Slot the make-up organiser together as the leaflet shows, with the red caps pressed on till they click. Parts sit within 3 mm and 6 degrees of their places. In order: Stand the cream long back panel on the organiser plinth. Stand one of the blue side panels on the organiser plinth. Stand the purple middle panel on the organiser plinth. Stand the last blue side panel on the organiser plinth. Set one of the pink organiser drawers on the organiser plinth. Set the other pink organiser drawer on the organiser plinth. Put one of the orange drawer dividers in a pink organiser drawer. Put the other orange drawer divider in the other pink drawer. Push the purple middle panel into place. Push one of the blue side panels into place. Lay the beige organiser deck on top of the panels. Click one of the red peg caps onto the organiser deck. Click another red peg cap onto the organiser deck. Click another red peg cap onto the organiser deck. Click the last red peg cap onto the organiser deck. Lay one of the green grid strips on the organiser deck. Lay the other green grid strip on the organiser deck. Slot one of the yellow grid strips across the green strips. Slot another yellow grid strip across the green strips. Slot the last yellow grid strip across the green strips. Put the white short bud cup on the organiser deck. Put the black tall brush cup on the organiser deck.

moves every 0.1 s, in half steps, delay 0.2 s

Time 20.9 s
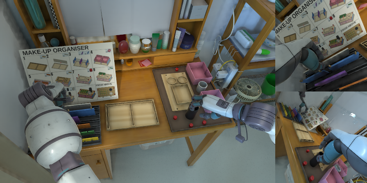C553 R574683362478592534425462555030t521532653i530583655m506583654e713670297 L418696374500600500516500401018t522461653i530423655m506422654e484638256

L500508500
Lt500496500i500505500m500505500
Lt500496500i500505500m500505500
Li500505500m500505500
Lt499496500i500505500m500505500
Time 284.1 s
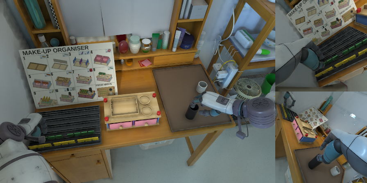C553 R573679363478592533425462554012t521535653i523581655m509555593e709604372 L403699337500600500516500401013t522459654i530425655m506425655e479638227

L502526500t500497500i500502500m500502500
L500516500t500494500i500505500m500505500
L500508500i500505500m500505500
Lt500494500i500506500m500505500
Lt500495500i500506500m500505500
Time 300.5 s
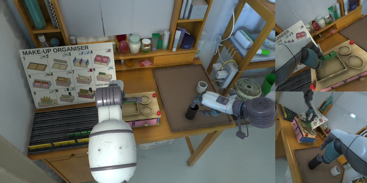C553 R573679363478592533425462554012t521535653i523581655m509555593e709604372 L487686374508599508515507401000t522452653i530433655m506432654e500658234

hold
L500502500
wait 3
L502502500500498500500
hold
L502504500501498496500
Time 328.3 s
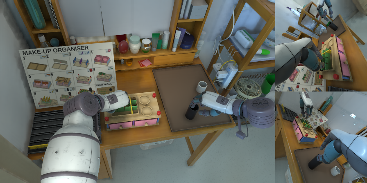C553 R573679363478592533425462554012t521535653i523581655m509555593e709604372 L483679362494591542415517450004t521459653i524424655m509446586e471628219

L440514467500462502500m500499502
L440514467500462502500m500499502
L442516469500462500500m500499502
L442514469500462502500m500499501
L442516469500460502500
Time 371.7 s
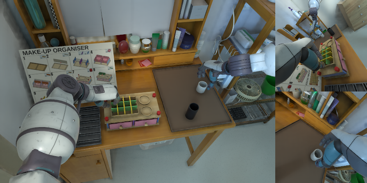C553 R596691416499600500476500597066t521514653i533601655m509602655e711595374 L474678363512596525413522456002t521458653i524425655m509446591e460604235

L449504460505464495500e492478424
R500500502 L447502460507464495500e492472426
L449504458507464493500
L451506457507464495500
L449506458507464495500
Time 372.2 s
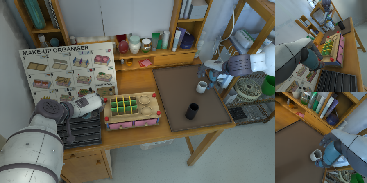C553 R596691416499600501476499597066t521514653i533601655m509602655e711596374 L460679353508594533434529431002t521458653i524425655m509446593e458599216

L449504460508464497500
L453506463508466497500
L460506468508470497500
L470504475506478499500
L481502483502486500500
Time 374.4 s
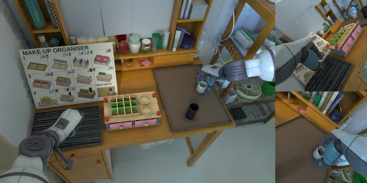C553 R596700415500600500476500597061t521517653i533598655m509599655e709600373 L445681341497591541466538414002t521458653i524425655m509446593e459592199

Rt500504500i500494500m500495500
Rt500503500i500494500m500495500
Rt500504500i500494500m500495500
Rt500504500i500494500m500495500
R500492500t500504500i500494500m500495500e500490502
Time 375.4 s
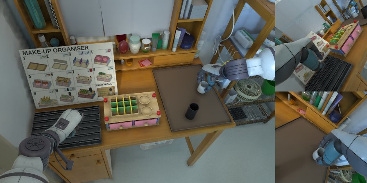C553 R596697415500600500476500597042t522524653i534585655m509587654e709598373 L445681341497591541466538414002t521458653i524425655m509446593e459592199

Rt501514498i499492498m500493498
hold
R498498500
R489486494
R473472484
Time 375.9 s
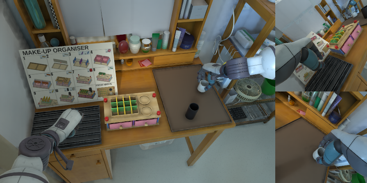C553 R596696415500600500476500597039t522526653i534585654m509587654e710598373 L445681341497591541466538414002t521458653i524425655m509446593e459592199

R448462468e468494513
R428462455e448498519
R415464449e434502521
R411466450500498500500e426504518
R410470448e422504517
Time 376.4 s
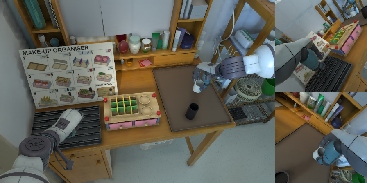C553 R584688407500600500476500597039t522526653i534585654m509587654e703597376 L445681341497591541466538414002t521458653i524425655m509446593e459592199

R412472447e419506513
R412478445e414510510
R410476446e412508506
R410476446e409508503
R410478446e407508499
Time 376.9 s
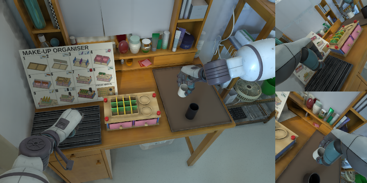C553 R560680393500600500475500597039t522526653i534585654m509587654e683599380 L445681341497591541466538414002t521458653i524425655m509446593e459592199

R410482446e406508495
R410484446e405506491
R410486446e405508487
R410488446502498500500e404508483
R417496449e412510480
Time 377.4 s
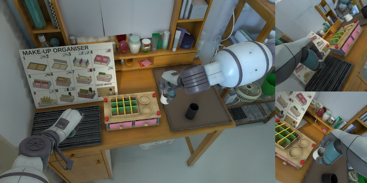C553 R537675379500600500475500597039t522526653i534585654m509587654e658601379 L445681341497591541466538414002t521458653i524425655m509446593e459592199

R426500457e423510478
R448508468e446510480
R469514481e469510487
R489512492
hold
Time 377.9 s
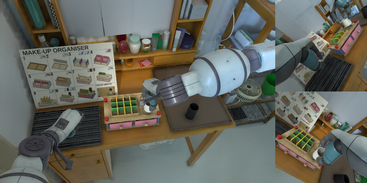C553 R518675367501600501474500597039t522526653i534585654m509587654e636603374 L444681341497591541466538414002t521458653i524425655m509446593e459592199

hold
hold
hold
R498500500
hold
hold
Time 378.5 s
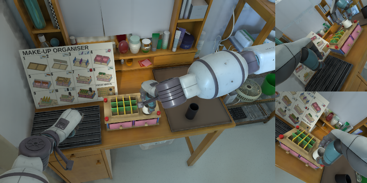C553 R517676367500600501474499597039t522526653i534585654m509587654e635604373 L444681341497591541466538414002t521458653i524425655m509446593e459592199

hold
R502502502497500507500t502514497
R503506504494500511500
R503508506494500511500
R503504504493500509500
hold
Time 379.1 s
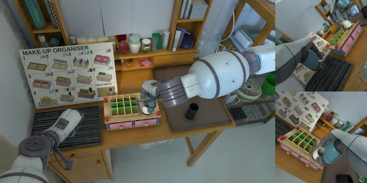C553 R517677367496600498474501597039t522526653i534585654m509587654e637605373 L444681341497591541466538414002t521458653i524425655m509446593e459592199

R500502500498500502500
R500504500
R500508500
R500508500502500498500
R498506500503500493500
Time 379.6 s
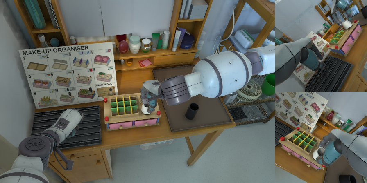C553 R517678367492600496474502596039t522526653i534585654m509587654e640607374 L444681341497591541466538414002t521458653i524425655m509446593e459592199

R496504499502500489500
R493506497502500489500
R494508499503500491500
R496508499501500494500e481494497
hold
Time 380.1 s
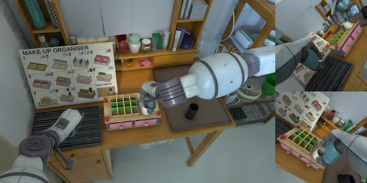C553 R517680367498600497474502597039t522526653i534585654m509587654e636607373 L445681341497591541466538414002t521458653i524425655m509446593e459592199

hold
hold
R500500500
Rt501511498i499494499m500495499
Rt500504500i500498500m500498500
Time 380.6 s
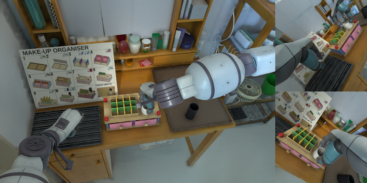C553 R516681367501600498474502597039t522526653i534585654m509587654e634606372 L445681341497591541466538414002t521458653i524425655m509446593e459592199

R500498500t500499500i500501500m500501500
hold
R500498502t500499500i500501500m500501500
R500496502i500501500m500501500
R500492500t500499500m500501500
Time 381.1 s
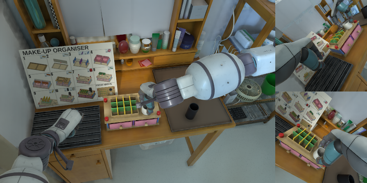C553 R516681367501600498474502597042t522524653i534586655m509588654e634606372 L445681341497591541466538414002t521458653i524425655m509446593e459592199

R500478500t500496500i500505500m500505500
R508466501t500493500i500510500m500509500
R541470503502500500500t500490500i500513500m500511500e537482518
R578488506t500493500m500508500e571488523
R603502510500502500500t500497500e593496523
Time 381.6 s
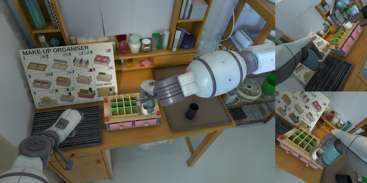C553 R517676367501600498474502597051t522521653i534592655m509593655e635604373 L444681341497591541466538414002t521458653i524425655m509446593e459592199

R609508509e601498520
R611514508500500500500e604500516
R609518509e605498511
R609520509e604498505
R607518509500502500500e601496500
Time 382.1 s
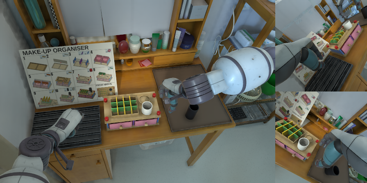C553 R542676370500600499475500597066t522514653i534601655m509601655e658603379 L445681341497591541466538414002t521458653i524425655m509446593e459593199

R600520506e594496495
R588520506e584496492
R564518506500500498500
R541516503
R518510501
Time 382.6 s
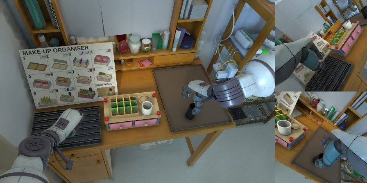C553 R569681372499600500475500597066t522515653i534601655m509601655e685602378 L445681341497591541466538414002t521458653i524425655m509446593e459592199

hold
hold
hold
R500518502
R502536502
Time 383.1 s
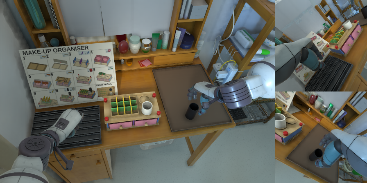C553 R574683372500600500475500597066t522515653i534601655m509601655e690602377 L444681341497591541466538414002t521458653i524425655m509446593e459592199

R502544500e497518494
R500536502t500503500i499498500m500498500e495512497
R500522500t500507500i499495500m500495500
R502510500m500495500
Ri500495500m500495500
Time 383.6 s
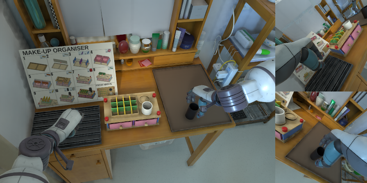C553 R574691373500600500475500597065t522515653i534601655m509601655e689606376 L445681341497591541466538414002t521458653i524425655m509446593e459592199

Rt499504500i500495500m500495500
Ri500495500m500495500
Rt500503500i500495500m500495500
Rt500504500i500495500m500495500
Rt500504500i500495500m500495500
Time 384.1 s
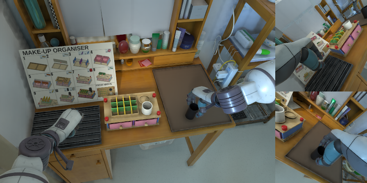C553 R575692372500600500475500597049t521523653i533593655m509592655e690606376 L445681341497591541466538414002t521458653i524425655m509446593e459592199

R500492500t500504500i500494500m500495500
R500484500t500499500i500500499m500495500
R500480500t500504499i500498499m500499499
R500484498t501510498i500496499m500498498
R500490498t501516497i499493499m500496498
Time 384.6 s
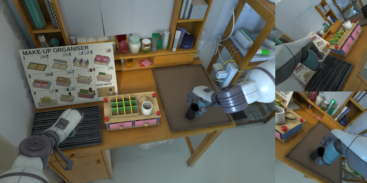C553 R575691373500600500475500597042t521524654i534587655m509586655e690606376 L445681341497591541466538414002t521458653i524425655m509446593e459592199

R500496500m500494499
Ri499492499m500494499
hold
R498496500
R488480502i499492498m499494498
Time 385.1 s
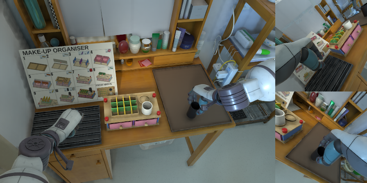C553 R575688372500600500475500597040t521527653i533588655m509586655e690605377 L445681341497591541466538414002t521458653i524425655m509446593e459592199

R474460504e478480512
R453440508e456470517
R431430513e438470518
R415428514e426472516
R409432515e419472513
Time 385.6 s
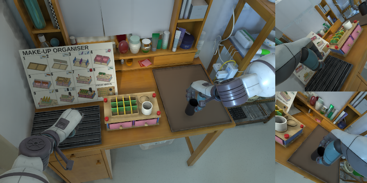C553 R570681373500600500475500597039t521527653i533587655m509586654e686601379 L445681341497591541466538414002t521458653i524425655m509446593e459592199

R406436517e414472510
R406440517e414474506
R402448518e411478500
R398456519e408480497
R394472519502500502500e405488489
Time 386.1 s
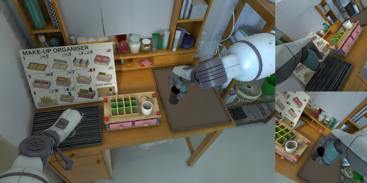C553 R543662378500600499475501597039t521527653i533587655m509586654e659593382 L445681341497591541466538414002t521458653i524425655m509446593e459592199

R395492517e406498483
R413524514e422512478
R439552510e444526479
R468558505e471530484
R490544504
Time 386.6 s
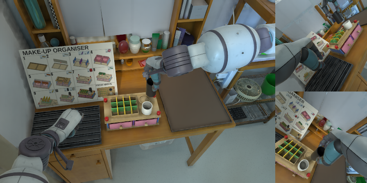C553 R518660382501600500475501597039t521527653i533587655m508586654e637593377 L444681341497591541466538414002t521458653i524425655m509446593e459592199

R500522502
hold
hold
hold
hold
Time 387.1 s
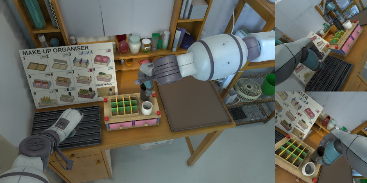C553 R515668383500600500475500597039t521527653i533587655m508586654e635597376 L445681341497591541466538414002t521458653i524425655m509446593e459592199

hold
hold
R502504502499500504500
R505508503495500509500
R509510505494498511500
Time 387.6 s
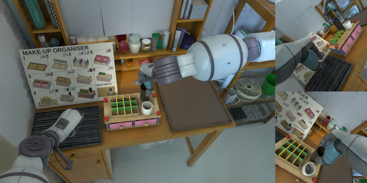C553 R515668383499600500475500597039t521527653i533587655m508586654e636597376 L444681341497591541466538414002t521458653i524425655m509446593e459592199

R509510505494498513500
R509510503494500511500
R506508501495500509500
R502502502
R500502502498500502500
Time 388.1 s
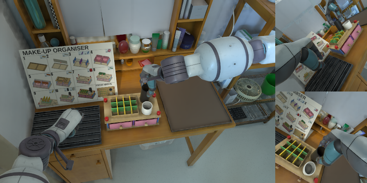C553 R516671383490599495475502597039t521527653i533587655m508586654e643601377 L445681341497591541466538414002t521458653i524425655m509446593e459592199

R500504500
R502508500
R500508500501500496500
R496504499503500491500
R491502497502500489500
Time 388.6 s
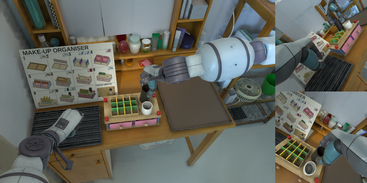C553 R517672384489599494474503597039t521527653i533587655m508586654e645602377 L444681341497591541466538414002t521458653i524425655m509446593e459592199

R489504498502500489500e469486497
R491508497503500491500
R494506499503500493500
R498506500
hold
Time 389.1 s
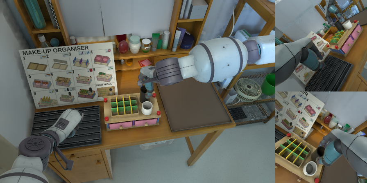C553 R515673383497600496475503597039t521527653i533587655m508586654e638600376 L444681341497591541466538414002t521458653i524425655m509446593e459592199

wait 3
R500500500t501510499i499494499m500496499
R500498500t500503500i500498500m500499500
Rt500499500i500501500m500501500
R500498500
Ri500501500m500501500
R500494500t500499500i500501500m500501500
R500478500t500497500i500503500m500503500
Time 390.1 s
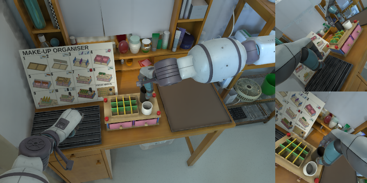C553 R515673383498600497475503597043t521525653i534589655m509587654e637600375 L445681341497591541466538414002t521458653i524425655m509446593e459592199

R504460499500498500500t500493500i500507500m500509500
R523454490504492499500i500508500m500509500
R545458480512484498500t500497500i500505500e548468523
R572474472516476499500e575470524
R592490467518470501500e595478523
